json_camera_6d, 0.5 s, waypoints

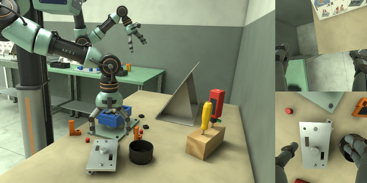R -98 138 698, -3 96 28, 99 -2 15, 99, tips 0 -58 146, 12 58 147, -12 58 147. L 4 -301 1309, 43 85 30, -55 51 -66, 126, tips 0 75 145, 12 -74 147, -12 -74 147. Base. Camera 418, 5 -96 -28
{"right": {"position": [-0.098, 0.138, 0.698], "rotation": [-0.151, -0.284, 0.947, 0.988, -0.016, 0.153], "gripper": 0.099, "thumb": [0.000, -0.058, 0.146], "index": [0.012, 0.058, 0.147], "middle": [-0.012, 0.058, 0.147]}, "left": {"position": [0.004, -0.301, 1.309], "rotation": [0.719, -0.114, -0.685, -0.549, 0.511, -0.661], "gripper": 0.126, "thumb": [0.000, 0.075, 0.145], "index": [0.012, -0.074, 0.147], "middle": [-0.012, -0.074, 0.147]}, "base": [0.000, 0.000, 0.000]}

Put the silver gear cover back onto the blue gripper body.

{"right": {"position": [-0.111, 0.173, 0.657], "rotation": [-0.058, -0.282, 0.958, 0.997, 0.031, 0.070], "gripper": 0.100, "thumb": [0.000, -0.058, 0.145], "index": [0.012, 0.058, 0.147], "middle": [-0.012, 0.058, 0.147]}, "left": {"position": [0.005, -0.301, 1.309], "rotation": [0.720, -0.113, -0.685, -0.550, 0.509, -0.662], "gripper": 0.126, "thumb": [0.000, 0.075, 0.145], "index": [0.012, -0.074, 0.147], "middle": [-0.012, -0.074, 0.147]}, "base": [0.000, 0.000, 0.000]}
